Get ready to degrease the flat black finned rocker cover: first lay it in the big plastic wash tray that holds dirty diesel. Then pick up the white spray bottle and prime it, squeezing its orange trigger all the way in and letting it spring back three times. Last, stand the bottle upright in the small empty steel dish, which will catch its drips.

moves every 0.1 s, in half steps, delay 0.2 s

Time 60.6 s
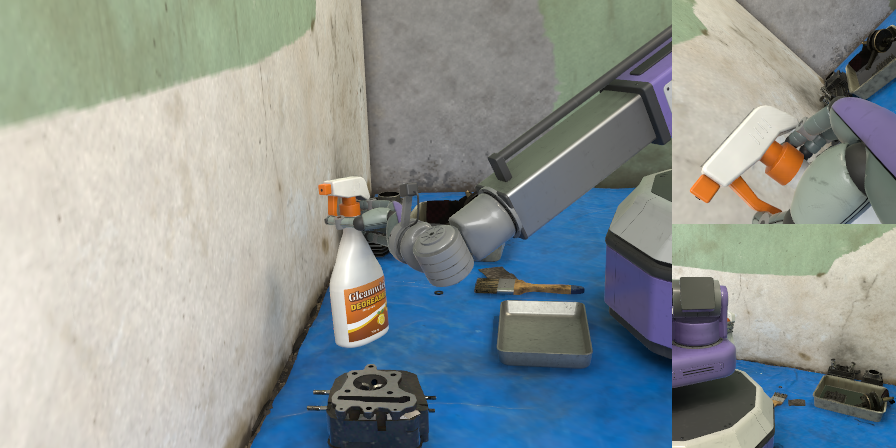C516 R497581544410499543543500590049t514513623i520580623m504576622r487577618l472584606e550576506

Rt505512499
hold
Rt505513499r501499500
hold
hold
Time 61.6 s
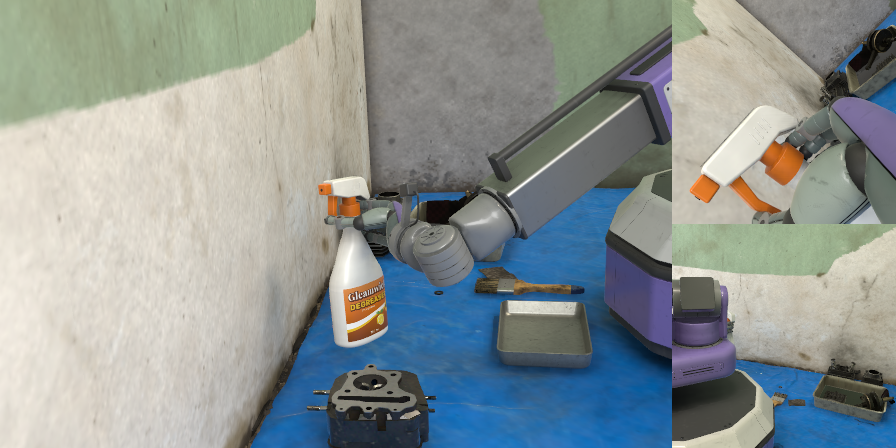C516 R497581544410499543543500590050t514513623i520580623m504576622r487577619l472584606e550576506

Rt505512498i500492500
hold
hold
hold
hold
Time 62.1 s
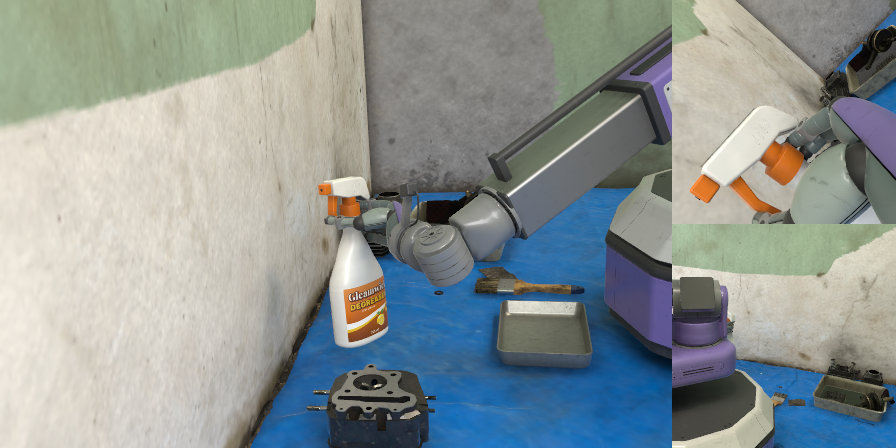C516 R497581544410499543543500590050t514513623i520580623m504576622r487577618l472584606e550576506

Rt506513499
hold
hold
hold
Rr500498501
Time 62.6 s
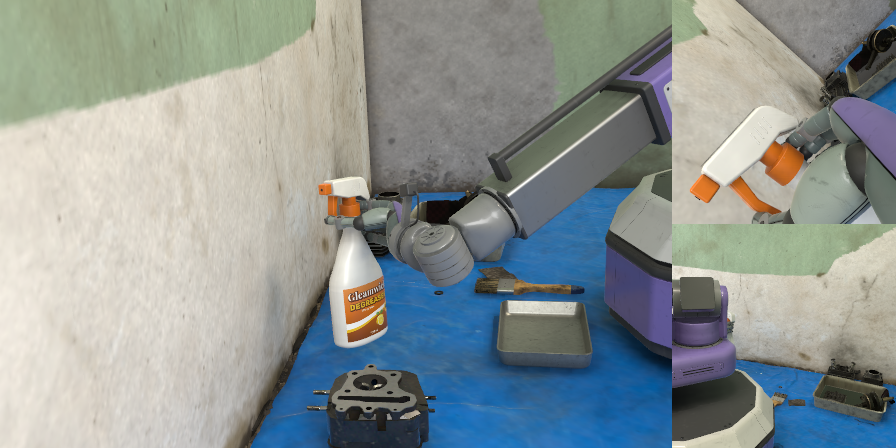C516 R497581544410499543543500590050t514513623i520580623m504576622r487577618l472584606e550576506

Ri501492499m500499500
hold
hold
hold
Rt504513498r499499499
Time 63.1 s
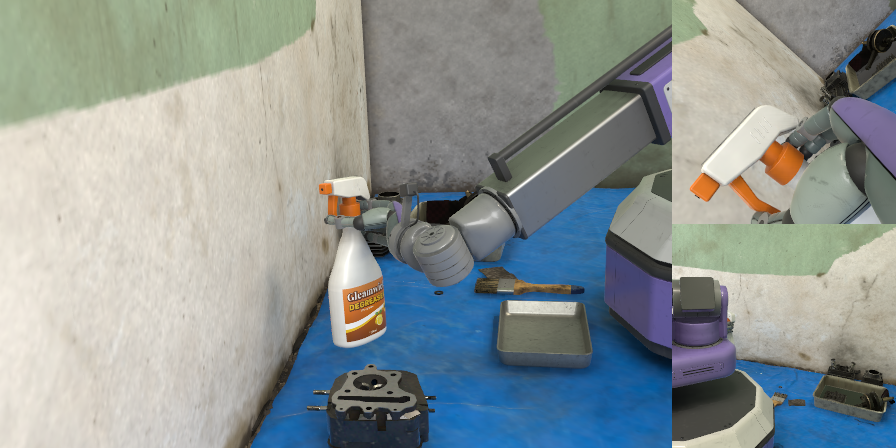C516 R497581544410499543543500590050t515513623i520580622m503576622r487577619l472584606e550576506

Ri501491500m500498500
hold
hold
hold
Rr501499500
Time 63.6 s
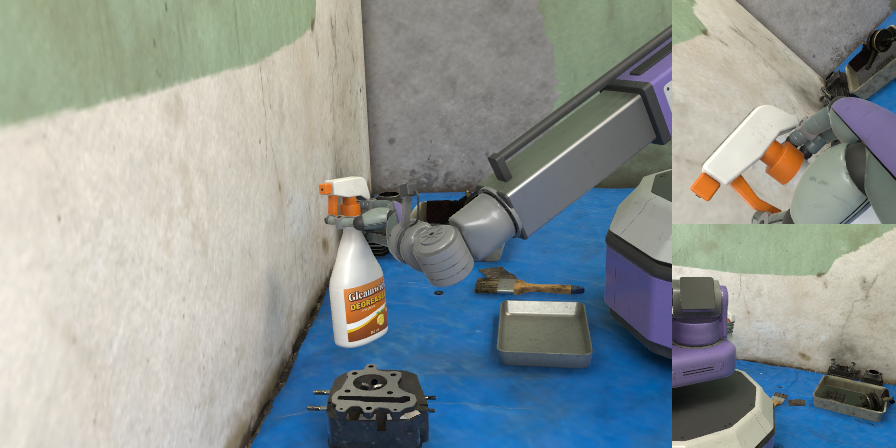C516 R497581544410499543543500590050t514514623i520581623m503576622r486577619l472584606e550576506

Rm500498499
Ri501491500
hold
hold
Ri501491500
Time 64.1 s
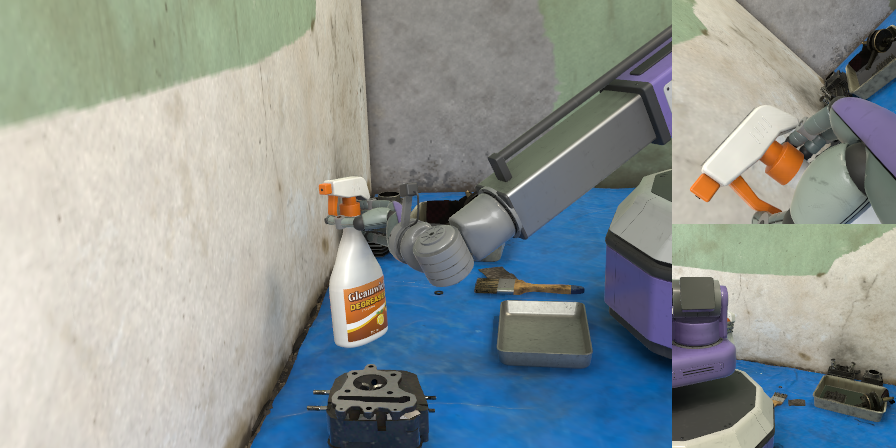C516 R497581544410499543543500590049t514513623i520580623m503576622r487577619l472584606e550576506

hold
hold
Rr500499499
Rm501499500
hold
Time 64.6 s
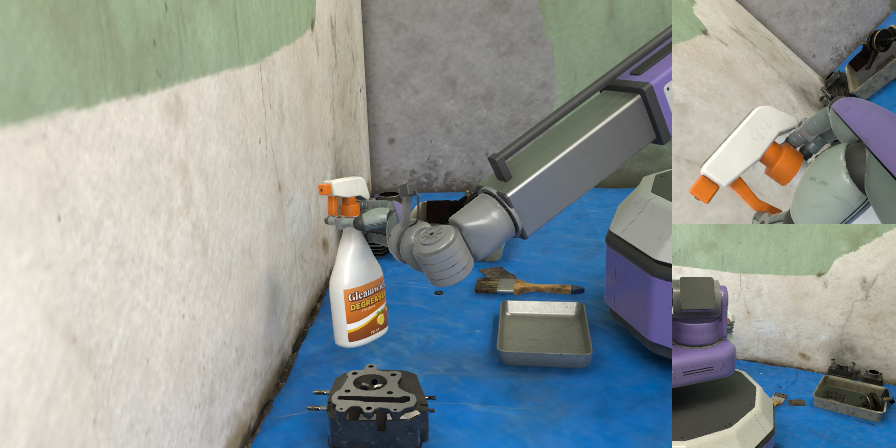C516 R497581544410499543543500590049t514513623i521580623m503576622r487577619l472584606e550576506

Rr500499500
hold
Ri500492499
Rm500499499
hold
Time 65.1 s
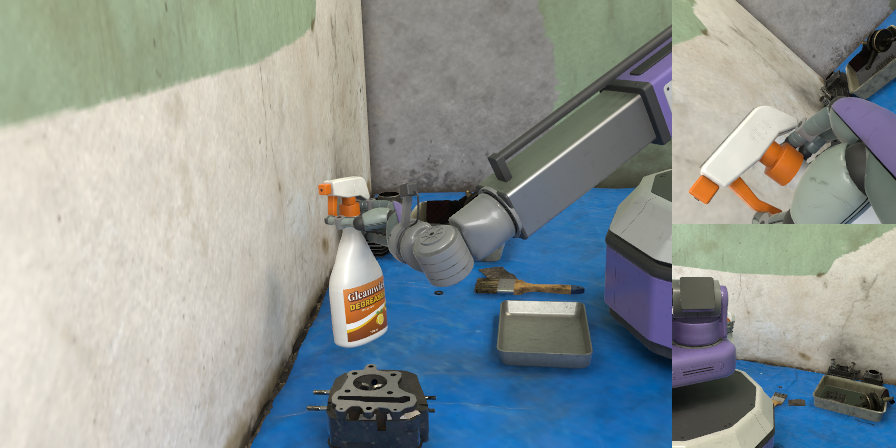C516 R497581544410499543543500590049t514513623i521580623m504576622r487577618l472584606e550576506

Rm499499499
Rr500499501
hold
hold
Rr500498500
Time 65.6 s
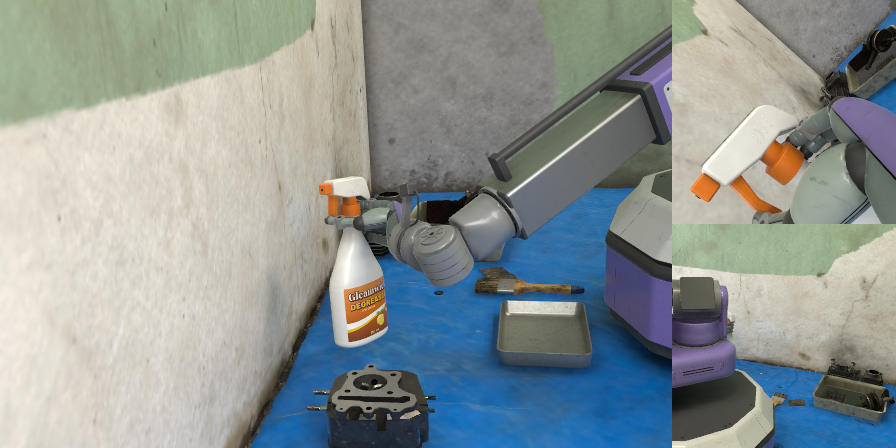C516 R497581544410499543543500590050t514514623i520580623m503576621r487578619l472584606e550576506

Rm500498500
hold
Rr500498499
hold
Rm501498500
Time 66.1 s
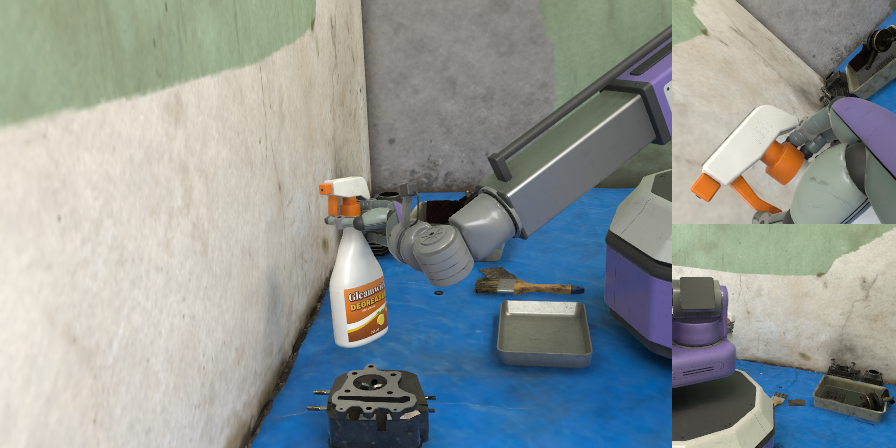C516 R497581544410499543543500590050t514514623i520580623m503576622r487577619l472584606e550576506

hold
hold
hold
Ri501491500
Rm500498500
